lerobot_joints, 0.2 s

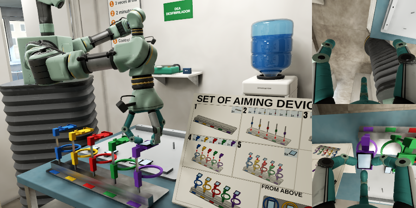R joints 73 71 -64 60 -142 112 21, 465 -668 147, 5 -11 -99, -35 93 -12, 33, tips 0 -26 133, 22 14 133, -19 11 131. L joints 110 23 -89 102 -109 116 -49, 449 64 307, 0 0 -100, 0 -100 0, 142, tips 0 82 147, 71 -41 147, -71 -41 147. Torso joints 426. Base. Camera 455 -1375 407, 4 98 -21, 100 -6 -6
{"right_j1.pos": 73.1, "right_j2.pos": 70.8, "right_j3.pos": -64.0, "right_j4.pos": 60.4, "right_j5.pos": -141.7, "right_j6.pos": 111.6, "right_j7.pos": 20.5, "right_grip.pos": 24, "right_thumb_x.pos": 0.0, "right_thumb_y.pos": -26.2, "right_thumb_z.pos": 132.6, "right_index_x.pos": 22.5, "right_index_y.pos": 13.8, "right_index_z.pos": 132.6, "right_middle_x.pos": -18.6, "right_middle_y.pos": 10.9, "right_middle_z.pos": 131.0, "left_j1.pos": 110.4, "left_j2.pos": 23.2, "left_j3.pos": -89.3, "left_j4.pos": 101.8, "left_j5.pos": -108.7, "left_j6.pos": 116.1, "left_j7.pos": -49.1, "left_grip.pos": 100, "left_thumb_x.pos": 0.0, "left_thumb_y.pos": 82.0, "left_thumb_z.pos": 146.6, "left_index_x.pos": 71.1, "left_index_y.pos": -41.0, "left_index_z.pos": 146.5, "left_middle_x.pos": -71.1, "left_middle_y.pos": -41.0, "left_middle_z.pos": 146.5, "t1.pos": 426.4, "forward.pos": 0.0, "left.pos": 0.0, "turn_left.pos": 0.0}

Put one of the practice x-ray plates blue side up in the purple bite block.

{"right_j1.pos": 77.1, "right_j2.pos": 66.9, "right_j3.pos": -67.5, "right_j4.pos": 51.6, "right_j5.pos": -143.5, "right_j6.pos": 116.4, "right_j7.pos": 13.2, "right_grip.pos": 13, "right_thumb_x.pos": 0.0, "right_thumb_y.pos": -23.6, "right_thumb_z.pos": 131.6, "right_index_x.pos": 19.7, "right_index_y.pos": 9.3, "right_index_z.pos": 130.6, "right_middle_x.pos": -18.1, "right_middle_y.pos": 11.1, "right_middle_z.pos": 130.7, "left_j1.pos": 110.4, "left_j2.pos": 23.1, "left_j3.pos": -89.2, "left_j4.pos": 101.8, "left_j5.pos": -108.7, "left_j6.pos": 116.1, "left_j7.pos": -49.1, "left_grip.pos": 100, "left_thumb_x.pos": 0.0, "left_thumb_y.pos": 82.0, "left_thumb_z.pos": 146.6, "left_index_x.pos": 71.1, "left_index_y.pos": -41.1, "left_index_z.pos": 146.5, "left_middle_x.pos": -71.1, "left_middle_y.pos": -41.0, "left_middle_z.pos": 146.5, "t1.pos": 426.4, "forward.pos": 0.0, "left.pos": 0.0, "turn_left.pos": 0.0}
